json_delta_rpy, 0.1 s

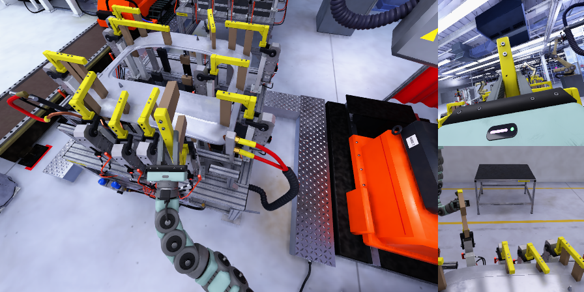R 574 156 1468, 91 -1 41, -1 -100 0, 30. Base. Head 0 60. Camera 286 0 1900, 50 0 -87, 0 -100 0

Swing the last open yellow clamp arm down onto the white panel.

{"arm": {"position": {"x": 5.4, "y": 0.0, "z": 1.3}, "rotation": {"roll": 0.0, "pitch": 1.0, "yaw": 0.0}, "grip": 0.00}}
